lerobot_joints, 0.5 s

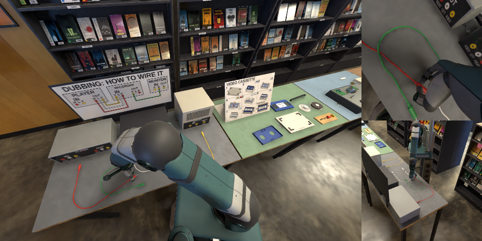R joints -75 40 107 30 36, 151 461 14, -46 -33 -82, 63 53 -56, 1, tips 19 34 106, 20 55 108, 6 45 63. Torso joints 665. Base. Head 6 52. Camera 15 181 750, 61 6 -79, 10 -100 0
{"j1.pos": -74.9, "j2.pos": 39.9, "j3.pos": 106.6, "j4.pos": 30.3, "j5.pos": 36.0, "grip.pos": 1, "thumb_x.pos": 19.2, "thumb_y.pos": 34.2, "thumb_z.pos": 106.5, "index_x.pos": 19.7, "index_y.pos": 54.6, "index_z.pos": 108.3, "middle_x.pos": 6.3, "middle_y.pos": 45.0, "middle_z.pos": 62.7, "t1.pos": 664.8, "forward.pos": 0.0, "left.pos": 0.0, "turn_left.pos": 0.0, "pan.pos": 5.7, "tilt.pos": 51.9}

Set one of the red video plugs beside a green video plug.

{"j1.pos": -75.6, "j2.pos": 39.6, "j3.pos": 107.8, "j4.pos": 30.5, "j5.pos": 39.1, "grip.pos": 0, "thumb_x.pos": 20.5, "thumb_y.pos": 45.3, "thumb_z.pos": 100.5, "index_x.pos": 21.0, "index_y.pos": 43.4, "index_z.pos": 101.3, "middle_x.pos": 6.3, "middle_y.pos": 45.5, "middle_z.pos": 62.6, "t1.pos": 664.8, "forward.pos": 0.1, "left.pos": 0.0, "turn_left.pos": 0.0, "pan.pos": 5.7, "tilt.pos": 51.9}
